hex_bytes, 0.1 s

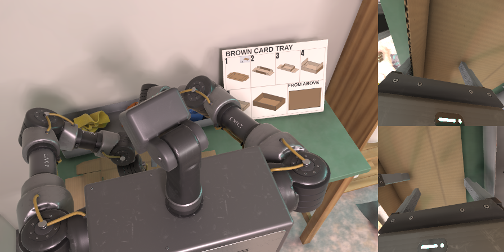R -165 1164 767, -9 95 -29, -21 26 94, 108. L -168 1186 599, 16 99 3, -22 1 98, 95. Base. Camera 1203, -2 79 61, 100 2 0

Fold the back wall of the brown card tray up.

81B81B7F781E7F48080438067C97FE77D84680C5C38018007FD
